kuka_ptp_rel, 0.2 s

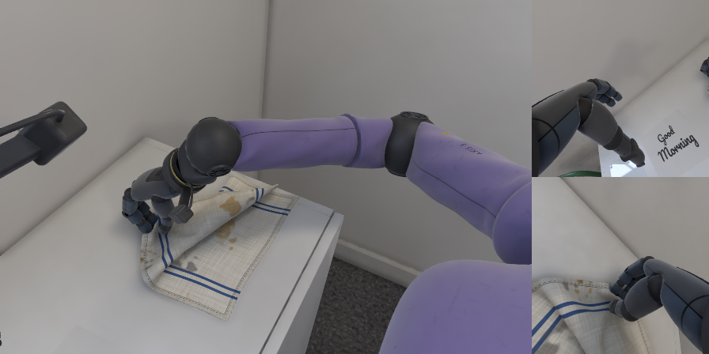R joints 72 51 -60 105 48 -71 44, 613 -264 816, 0 0 -100, 100 10 0, 10, tips 16 25 106, 26 50 106, 7 50 106. L joints 127 16 -81 97 78 -96 79, 536 21 1077, 0 0 -100, -100 0 0, 83, tips 17 11 104, 26 -92 107, 7 -92 107. Torso joints 205. Camera 294 59 1324, 29 -68 -68, -89 -44 6

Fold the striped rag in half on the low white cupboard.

R: GRIP(1.3)
R: SET_thumb({thumb_x -0.1, thumb_y 2.7, thumb_z 0.1})
R: SET_index({index_x 0.0, index_y -2.4, index_z 0.1})
R: SET_middle({middle_x 0.0, middle_y -2.4, middle_z 0.1})
